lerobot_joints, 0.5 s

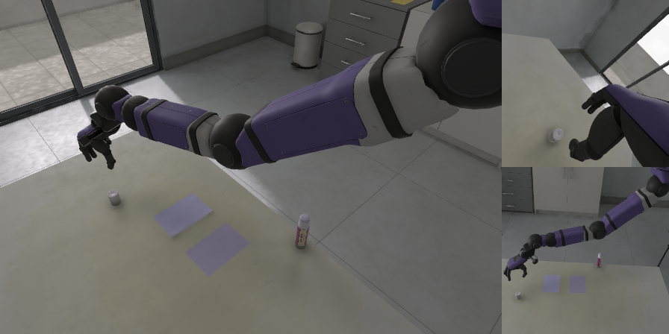R joints 50 45 46 -2 -55 0, 482 -549 169, -1 1 -100, 66 -75 -1, 59, tips 15 10 122, 24 85 123, 6 85 123, -8 32 78, -19 32 71. Torso joints 345. Base. Camera 309 236 771, -23 -71 -67, -95 31 0
{"j1.pos": 50.3, "j2.pos": 45.2, "j3.pos": 46.3, "j4.pos": -1.8, "j5.pos": -55.1, "j6.pos": 0.1, "grip.pos": 64, "thumb_x.pos": 15.2, "thumb_y.pos": 10.4, "thumb_z.pos": 121.8, "index_x.pos": 23.6, "index_y.pos": 84.5, "index_z.pos": 122.7, "middle_x.pos": 6.1, "middle_y.pos": 84.9, "middle_z.pos": 123.0, "ring_x.pos": -8.4, "ring_y.pos": 31.8, "ring_z.pos": 78.0, "little_x.pos": -18.5, "little_y.pos": 32.1, "little_z.pos": 70.6, "t1.pos": 345.4, "forward.pos": 0.0, "left.pos": 0.0, "turn_left.pos": 0.0}

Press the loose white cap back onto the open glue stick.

{"j1.pos": 50.3, "j2.pos": 45.0, "j3.pos": 47.6, "j4.pos": -1.8, "j5.pos": -56.2, "j6.pos": 0.2, "grip.pos": 64, "thumb_x.pos": 15.2, "thumb_y.pos": 10.1, "thumb_z.pos": 121.8, "index_x.pos": 23.6, "index_y.pos": 84.7, "index_z.pos": 122.7, "middle_x.pos": 6.8, "middle_y.pos": 85.4, "middle_z.pos": 122.8, "ring_x.pos": -8.9, "ring_y.pos": 31.5, "ring_z.pos": 77.7, "little_x.pos": -18.1, "little_y.pos": 32.0, "little_z.pos": 71.3, "t1.pos": 293.1, "forward.pos": -0.3, "left.pos": -0.1, "turn_left.pos": 0.0}
